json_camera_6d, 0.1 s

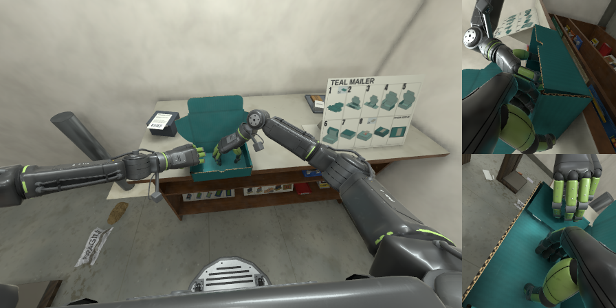R -11 31 655, -1 66 75, -99 8 -8, 51, tips 16 16 123, 21 82 125, 4 82 125, -13 83 122, -28 85 109. L -139 23 621, 10 -1 99, -97 24 10, 35, tips 14 -9 124, 23 -58 120, 4 -60 123, -13 -67 122, -20 -36 90. Base. Head -4 49. Camera 1350, 0 -66 -75
{"right": {"position": [-0.011, 0.031, 0.655], "rotation": [0.109, 0.748, -0.655, -0.994, 0.075, -0.079], "gripper": 0.051, "thumb": [0.016, 0.016, 0.123], "index": [0.021, 0.082, 0.125], "middle": [0.004, 0.082, 0.125], "ring": [-0.013, 0.083, 0.122], "little": [-0.028, 0.085, 0.109]}, "left": {"position": [-0.139, 0.023, 0.621], "rotation": [0.236, 0.972, -0.014, -0.966, 0.236, 0.103], "gripper": 0.035, "thumb": [0.014, -0.009, 0.124], "index": [0.023, -0.058, 0.120], "middle": [0.004, -0.060, 0.123], "ring": [-0.013, -0.067, 0.122], "little": [-0.020, -0.036, 0.090]}, "base": [0.000, 0.000, 0.000], "head": [-0.069, 0.850]}

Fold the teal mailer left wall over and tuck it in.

{"right": {"position": [-0.009, 0.039, 0.663], "rotation": [0.109, 0.746, -0.657, -0.994, 0.081, -0.072], "gripper": 0.055, "thumb": [0.016, 0.012, 0.124], "index": [0.021, 0.082, 0.125], "middle": [0.004, 0.082, 0.125], "ring": [-0.013, 0.083, 0.122], "little": [-0.028, 0.085, 0.109]}, "left": {"position": [-0.139, 0.023, 0.623], "rotation": [0.237, 0.971, -0.016, -0.966, 0.237, 0.104], "gripper": 0.046, "thumb": [0.013, -0.005, 0.124], "index": [0.025, -0.069, 0.121], "middle": [0.003, -0.066, 0.124], "ring": [-0.013, -0.067, 0.122], "little": [-0.019, -0.035, 0.087]}, "base": [0.000, 0.000, 0.000], "head": [-0.069, 0.850]}
